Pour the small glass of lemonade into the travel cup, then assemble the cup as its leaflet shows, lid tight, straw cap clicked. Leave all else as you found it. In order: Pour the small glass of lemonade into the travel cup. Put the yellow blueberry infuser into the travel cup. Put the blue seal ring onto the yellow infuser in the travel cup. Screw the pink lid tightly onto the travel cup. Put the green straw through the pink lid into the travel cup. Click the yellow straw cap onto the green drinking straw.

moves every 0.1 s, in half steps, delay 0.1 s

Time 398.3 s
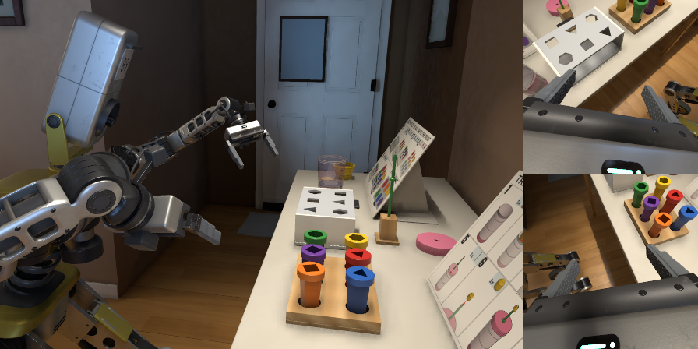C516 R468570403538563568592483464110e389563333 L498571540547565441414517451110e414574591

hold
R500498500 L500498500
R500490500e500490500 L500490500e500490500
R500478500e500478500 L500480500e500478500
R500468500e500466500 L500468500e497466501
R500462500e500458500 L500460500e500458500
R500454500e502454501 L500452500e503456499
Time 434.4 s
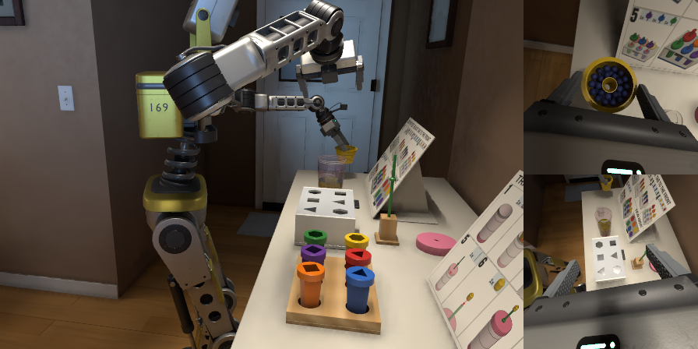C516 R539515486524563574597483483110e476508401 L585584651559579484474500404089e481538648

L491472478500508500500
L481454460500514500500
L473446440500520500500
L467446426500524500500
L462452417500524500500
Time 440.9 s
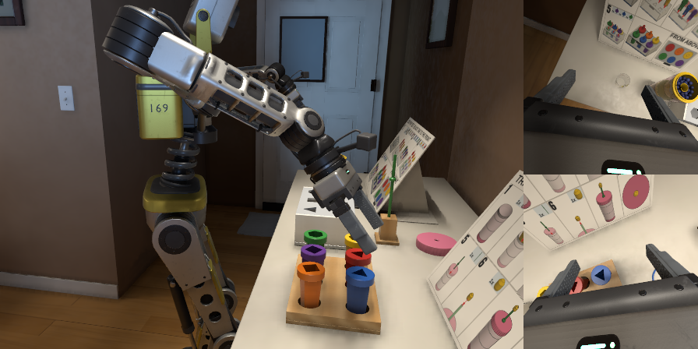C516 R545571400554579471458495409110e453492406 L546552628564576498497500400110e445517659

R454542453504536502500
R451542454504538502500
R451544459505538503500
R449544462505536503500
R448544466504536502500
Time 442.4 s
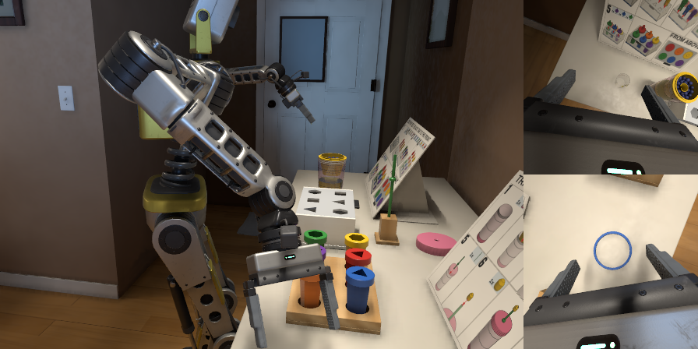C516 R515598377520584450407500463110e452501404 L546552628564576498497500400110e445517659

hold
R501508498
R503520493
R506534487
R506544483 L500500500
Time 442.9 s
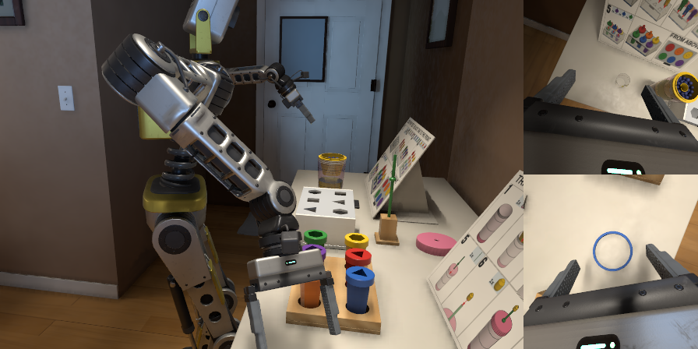C516 R515601376520584450407500463110e453502403 L546552628564576498497500400110e445517659

R507548481
R507546481
R505538485
R503528488
R503518493
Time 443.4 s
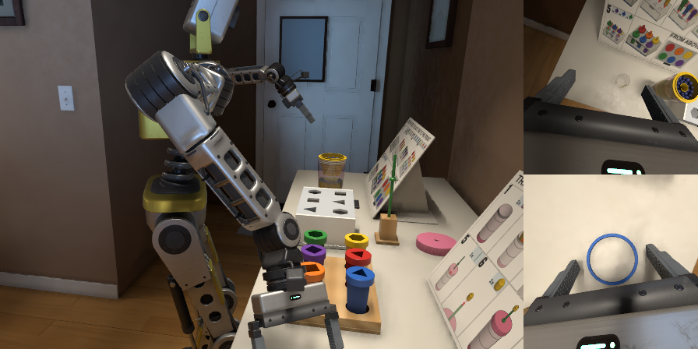C516 R517612371520584450407500463110e462508401 L546552628564576498497500400110e445517659

R503510495
hold
R500502500
hold
hold
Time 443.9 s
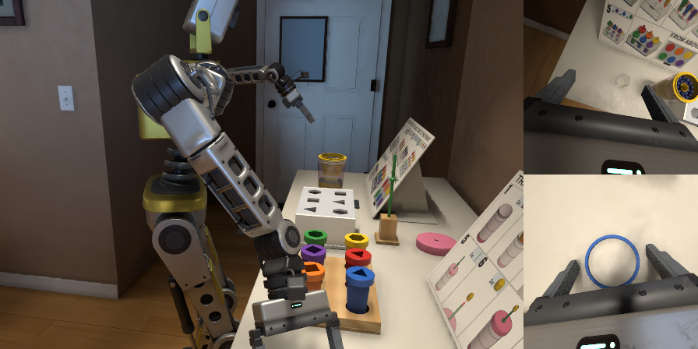C516 R517614370520584450407500463110e465509401 L546552628564576498497500400110e445517659

R500502500500500500476
hold
hold
hold
R502498501
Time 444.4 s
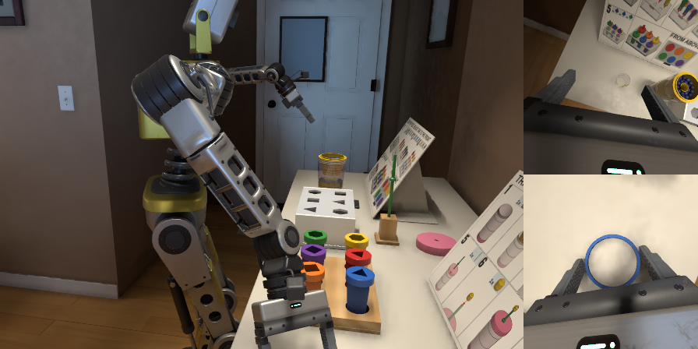C516 R517614370520584450407500463090e464509401 L546552628564576498497500400110e445517659

R502494501
R500478500
R498458499
R499444497
R499438497
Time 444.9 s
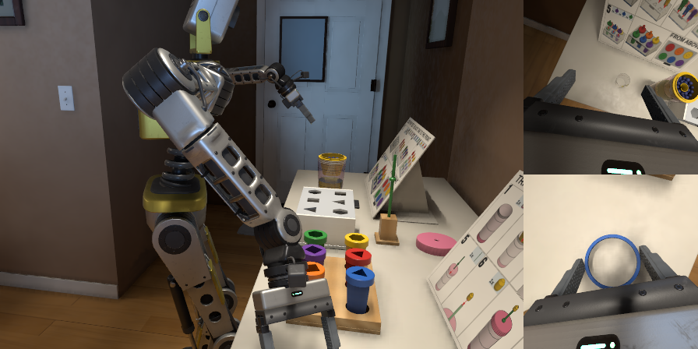C516 R517608370520584450407500463090e461507401 L546552628564576499497500400110e445517659

R500444500
R500460500
R500478500
hold
R500500500
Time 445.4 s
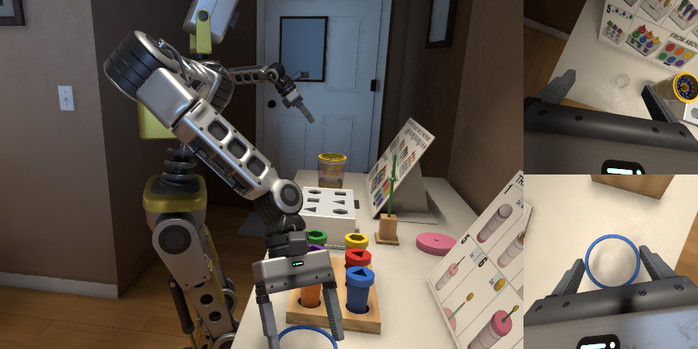C516 R517597370520584450407500463090e454501404 L546552628564576498497500400110e445517659

hold
hold
hold
R508492511500496500500
R517484524500488500500e490500502
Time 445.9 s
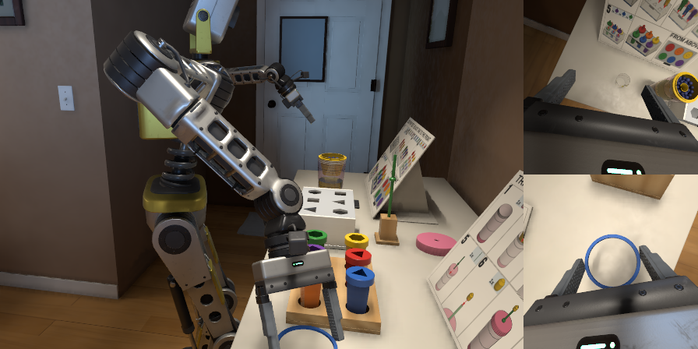C516 R517597371520584450407500463090e454501403 L546552628564576498497500400110e445517659

R529470545500478500500
R540460559500472500500
R547454569500468500500
R549452574500464500500
R549452574500462500500
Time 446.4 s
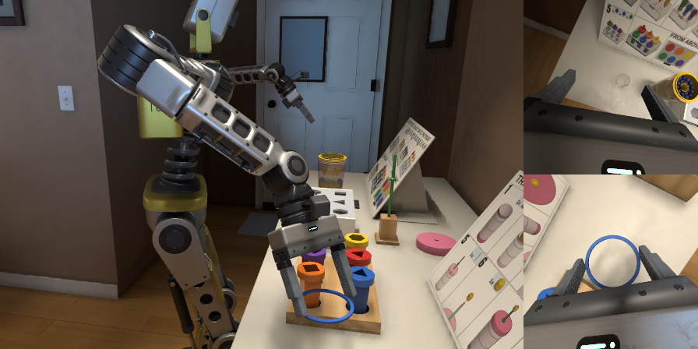C516 R528586388533584457421500439089e451498405 L546552628564576498497500400110e445516659

R549452574500464500500
R549452574500464500500
R548452576500464500500
R550450577503464499500
R550450577503464499500
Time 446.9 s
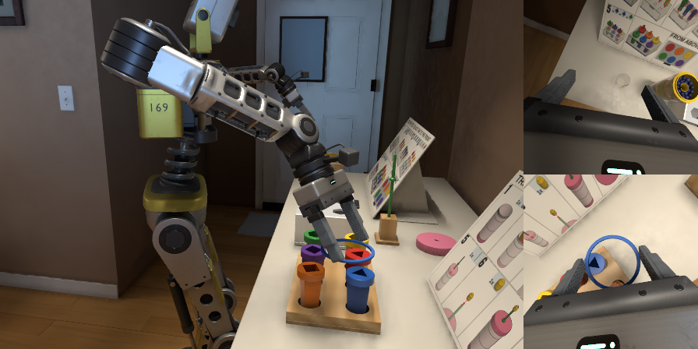C516 R541572409546584471446500416089e453496405 L546552628564576499497500400110e445516659

R548452576500464500500
R548452576500464500500
R548452576500464500500
R547452578500464500500
R545452577501464498500
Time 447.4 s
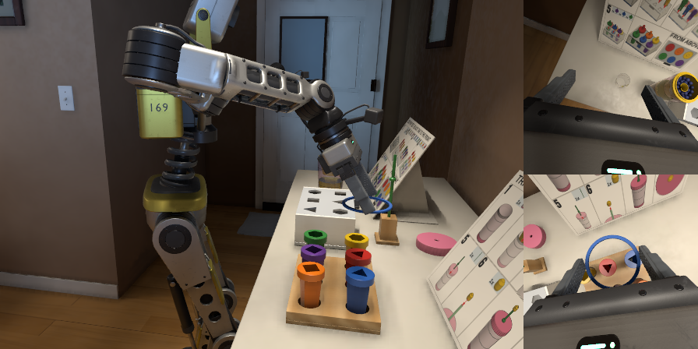C516 R552560428552584486474499403089e460498403 L546552628564576499497500400110e445516659

R546450575501464498500
R546450575500464500500
R545452577500464500500
R545452577500464500500
R546450575500464500500
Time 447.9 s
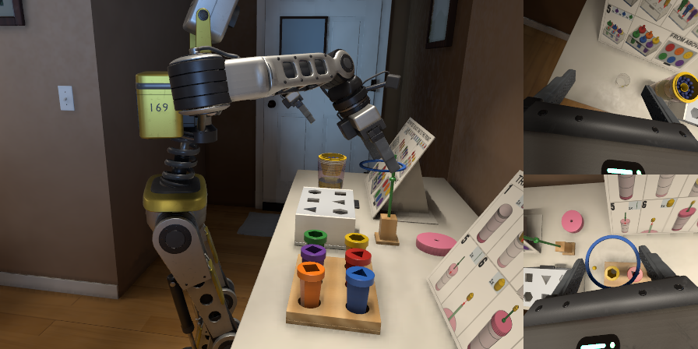C516 R565545451554584506512499401089e481509402 L546552628564576499497500400110e445516659

R544452574502464501500
R540458570500468500500
R530468552501476498500
R519478534501484498500
R508488515
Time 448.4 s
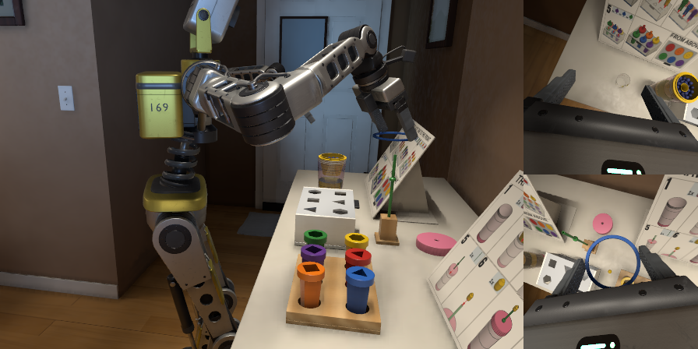C516 R574536466551584519536500407089e500518407 L546552628564576499497500400110e445516659

hold
hold
B500500501
B500500510
B500500526
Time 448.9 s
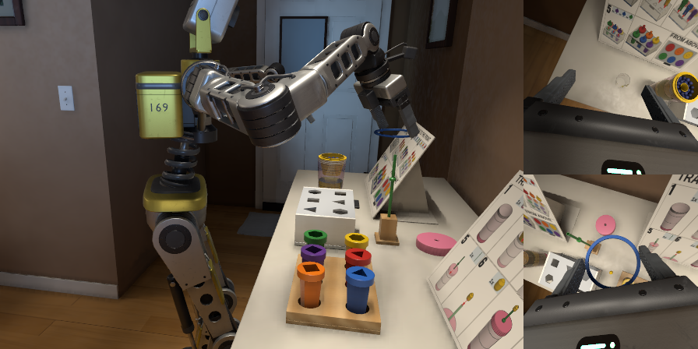C516 R575535469550584521539500408089e503519409 L545552629564576499498500400110e443516659

R501500503 L499500502 B500500543
R500500504 L498500504 B500500555
R501500503 B500500562
L497500501 B500500563
B500500558
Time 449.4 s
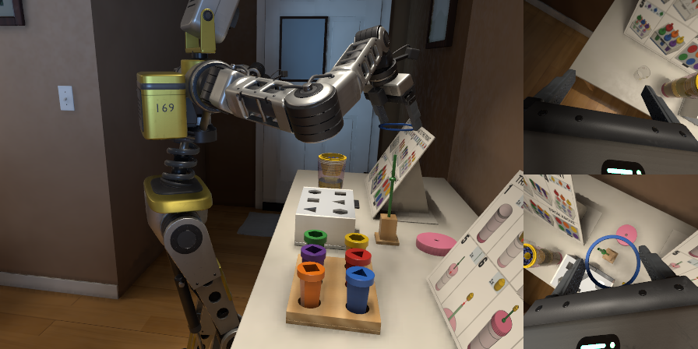C516 R584535496545584531557500418089e527519423 L522552647563576512519500402110e416516655

B500500547
L501500498 B500500532
B500500514
R500500496 L504500497
hold
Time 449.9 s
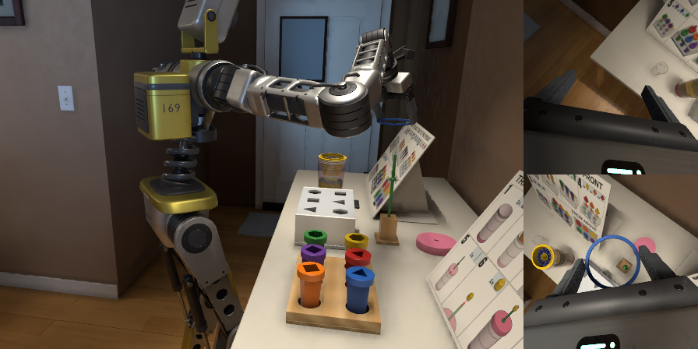C516 R587535510542584535565500424089e537519431 L509552654562576518529500404110e404516651

L502500501
R499500502
hold
hold
R494506513500498500500
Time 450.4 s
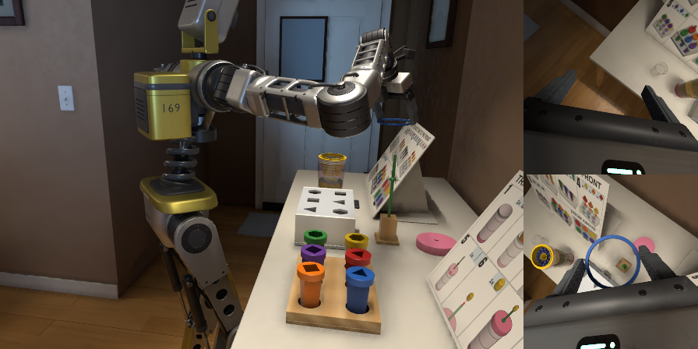C516 R587535510542584535564500424089e536519431 L510552654562576519529500404110e404516651

R488516530500494500500
R477528553500490500500
R468538571500488500500
R465544583500486500500
R463546586500486500500
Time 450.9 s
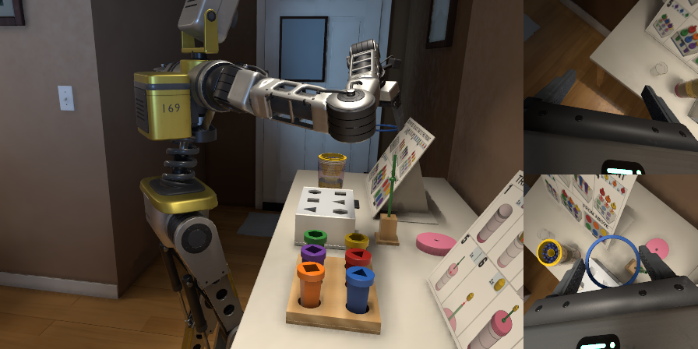C516 R581542523539584538570500429089e541522436 L510552654562576519529500404110e404516651

R460546587500486500500
R460546587500484500500
R460546587500484500500
R461546586500484500500
R461546586502484501500
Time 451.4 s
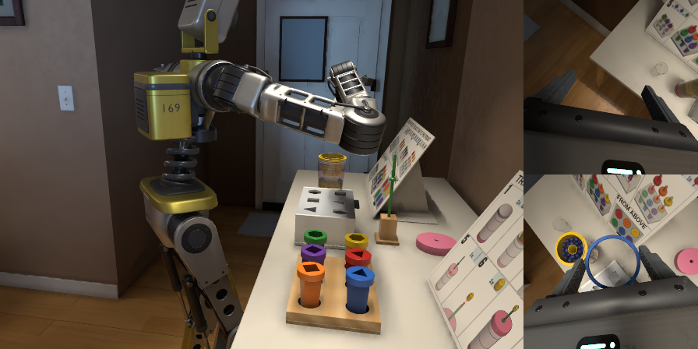C516 R568556549532584543581499441089e551534457 L510552654562576519529500404110e404516651

R460546587502484501500
R462544584500486500500
R465540577500488500500e509520569
R474530559500490500500
R484518537500492500500
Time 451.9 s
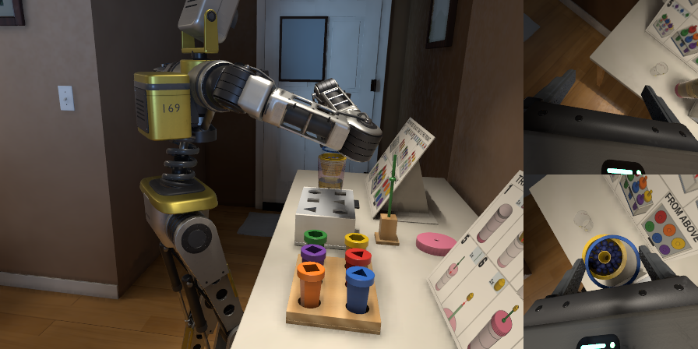C516 R559566568527584547587500451089e554540473 L510552654562576519529500404110e404516651

R492510516
R497502505
hold
hold
R501502498
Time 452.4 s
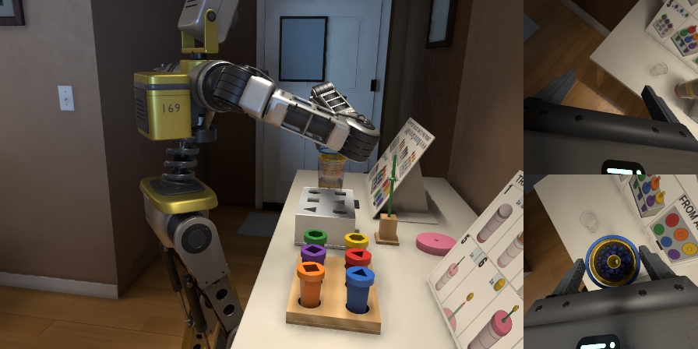C516 R557568572525584547588500453089e554542477 L510552654562576519529500404110e404516651

R503506499
R502512501
R502514501
R502514501
R502512501
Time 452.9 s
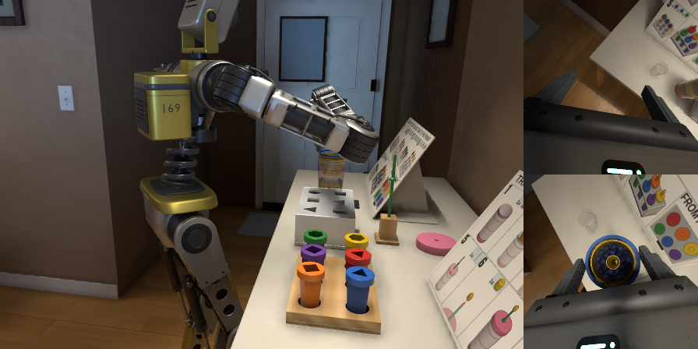C516 R558571572525584547588500453089e553543477 L510552654562576519529500404110e404516651

R500508500
R500506500
hold
R500500500
hold
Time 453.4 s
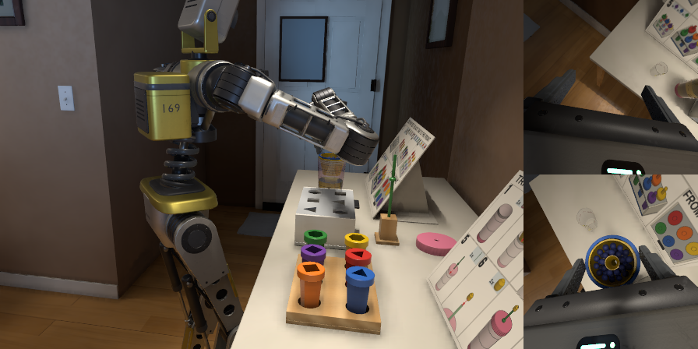C516 R558572572525584547588500453089e553543477 L510552654562576519529500404110e404516651

hold
R500500500500500500521 L514506494499504497500
R500498500 L532514484499508493500
R499494497 L556526471498516486500
R497484496 L577534459498520481500
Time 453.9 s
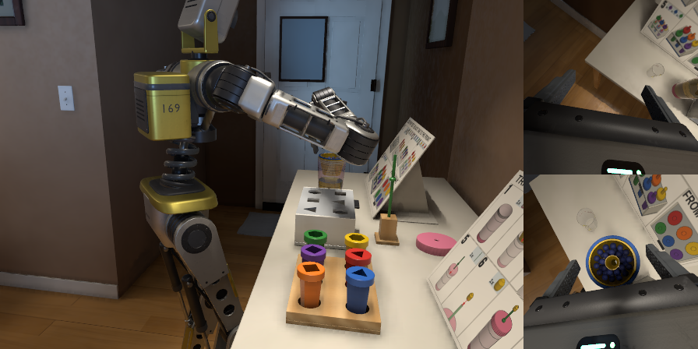C516 R558571572525584547588500453110e553543477 L516555650567573514522498402110e408520653

R495468491 L583540451496524480500
R494454486 L580544445497524479500
R488442479500498500500 L574546438497524479500
R483440472498496499500 L569548431495526478500
R478442458496490500500 L561550423496526476500
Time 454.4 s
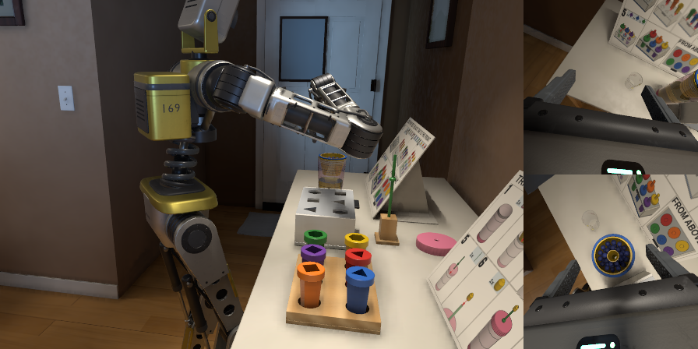C516 R556560568525584548589500454110e555539475 L536565637580560497501493400110e420532654

R472448442491484500500 L551552418496526476500
R476452424488480501500 L540552413497526479500e534550481
R483458414487478500500 L528552409497524479500e530548479
R499466409487478500500 L515550403496524476500
R515474405487478500500 L503550402495526478500
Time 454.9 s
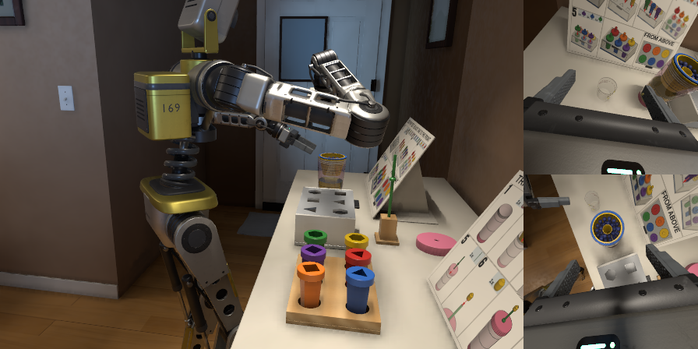C516 R551546547518589543596495471110e554529459 L548581611588540473473493404110e432550648

R528484405487476500500 L491546403497526479500
R540494408487476500500 L482546403497524479500
R549502412487478500500 L474544406497524479500
R554510415485478499500 L470538415496524480500
R561522419485476499500 L477528438496518485500
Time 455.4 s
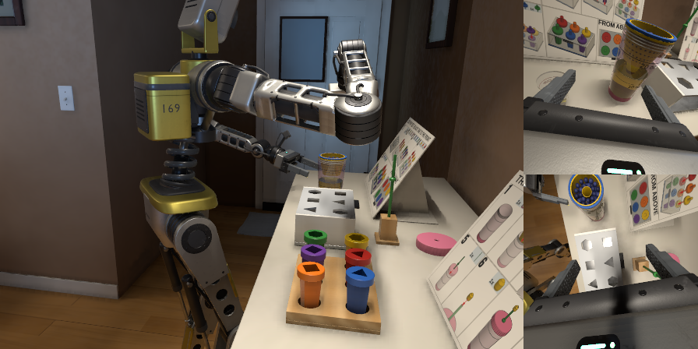C516 R561544524510593535599493491110e545524442 L545592587585523454453498412110e435558643

R565530425487476498500 L484518459498510490500
R569538431487478498500 L491508478499506497500
R569546435486478498500 L497502492500502500500
R570554443485476499500
R571560450485476499500
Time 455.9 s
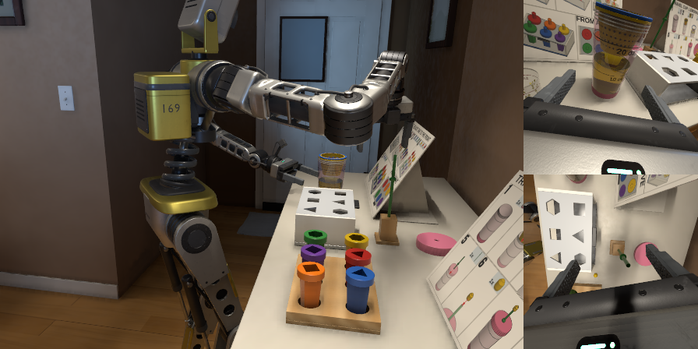C516 R581556504504597524598492516110e540524435 L542595580583517447446500416110e437560641

R569566458487476498500
R568572464487476498500
R566576469486476498500
R562580477486478498500
R561582485486478498500
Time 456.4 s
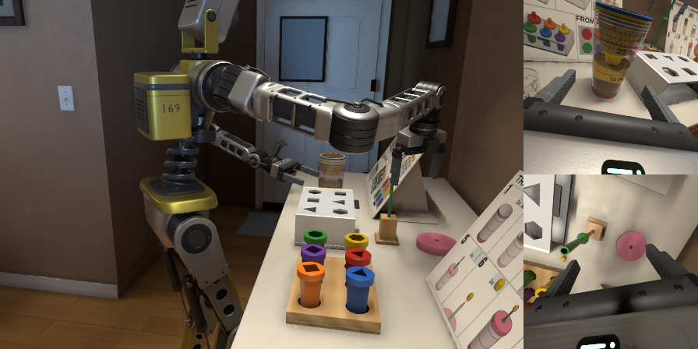C516 R600576494500599512592495538110e544530442 L542595580583518447446500416110e437560641

R559586488486476498500
R556584494487476498500
R551578496488478497500
R539558497491484496500
R525538499495490497500
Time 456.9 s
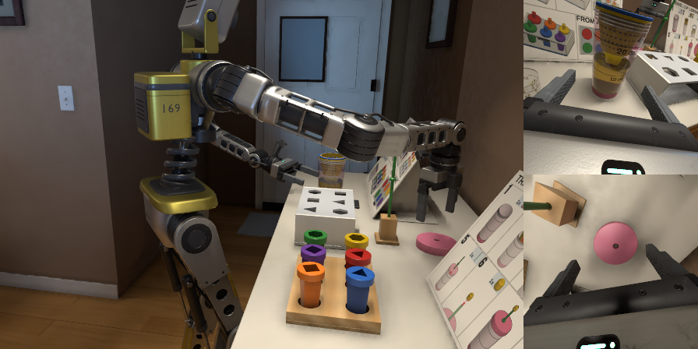C516 R613595492499600502583499555110e550536454 L542595580583518447447500415110e437560641

R513518502496496498500
hold
hold
hold
R500508500 L509502495
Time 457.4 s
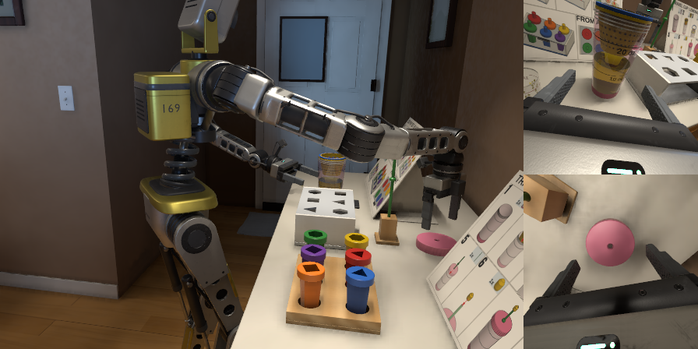C516 R615599492500600500582500557110e551537459 L542595580583518447446500416110e437560641

R500518500 L519504487
R500534500 L536508475
R499544497 L549508468
R499546497 L551508467
R500542500 L546506469
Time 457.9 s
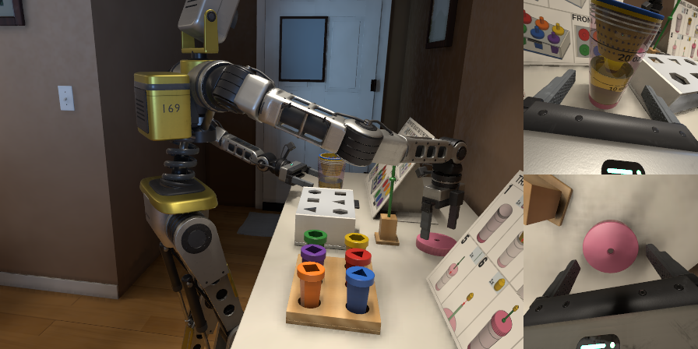C516 R615607491500600500582500557110e551540460 L551597574583517447446500416110e444563637

R498534499 L537506473
R498528499 L529502481
R500520500 L522500486
R500512500 L512500493
R500506500 L506500496
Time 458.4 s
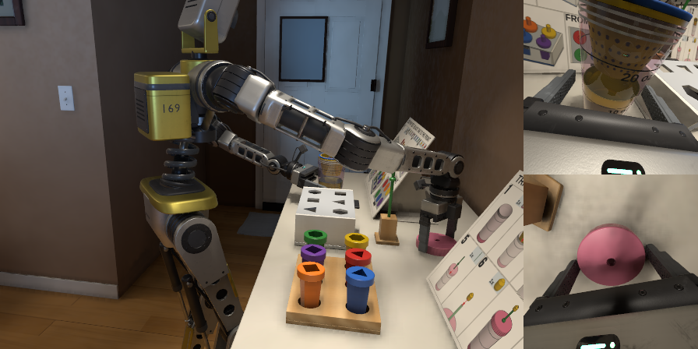C516 R615614491500600500582500557110e550543463 L559598568583517447446500416110e453566631

hold
hold
hold
R500498500500500500460 L498500499500500500460
R500500500500500500460 L498500499500500500460
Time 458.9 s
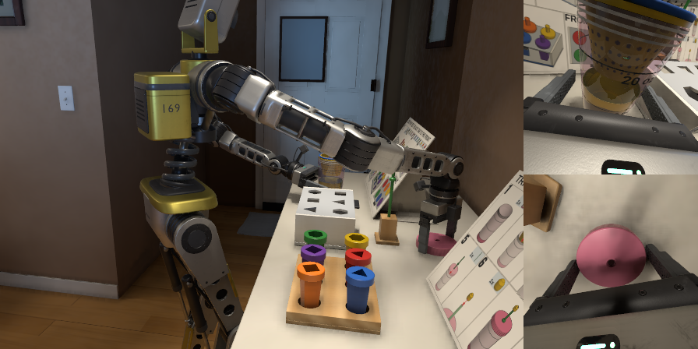C516 R615615492500600500582500557105e550543463 L560598568583518447446500416102e454567631

R502500501500500500460 L500500500500500500460
R500500500500500500490 L500500500500500500490
R500496500500500500490 L500500500500500500490
R500492500500500500490 L500500500500500500490
R500478500
